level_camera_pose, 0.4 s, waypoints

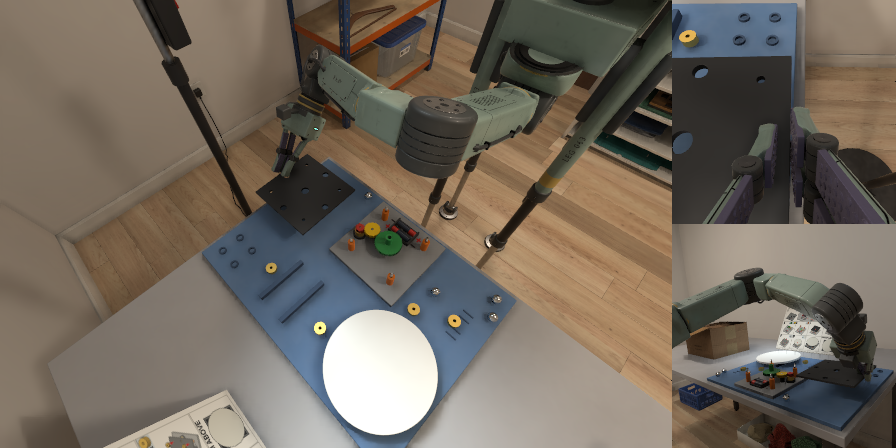R -153 572 517, -46 70 -54, -73 5 68, 9. Base. Camera 666, -4 85 52, 100 4 0
R462643379454570446427505568009 B500500500

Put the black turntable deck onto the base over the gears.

R468637376441571462450505587000
